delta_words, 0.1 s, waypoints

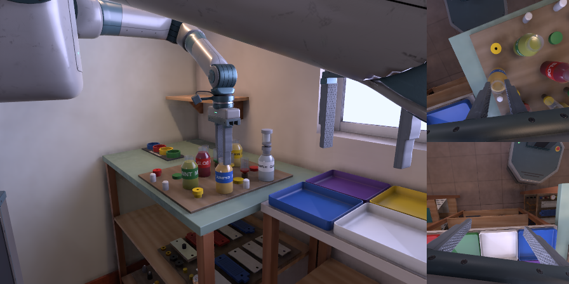R 243 122 440, 0 100 0, -43 0 90, 128. L 27 253 829, -1 100 0, -43 0 90, 33. Base. Camera 374, -1 23 97, 100 3 0

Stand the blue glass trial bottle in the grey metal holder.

R right 0 tipaway 0 L left 2 up 48 away 5 tipaway 0 close 10 B500500500
